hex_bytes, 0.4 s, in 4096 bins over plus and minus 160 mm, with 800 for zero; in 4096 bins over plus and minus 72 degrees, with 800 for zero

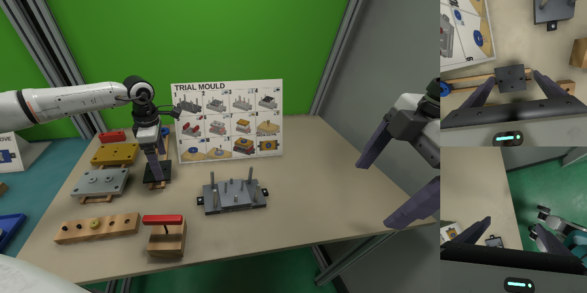R 305 284 213, 0 100 0, -22 0 -98, 128. L -203 438 433, 0 100 0, 17 0 -99, 112. Base. Camera 505, 0 64 77, 100 0 0

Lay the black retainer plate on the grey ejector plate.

80080080080080080000073177A8657FA8068021A7800800800
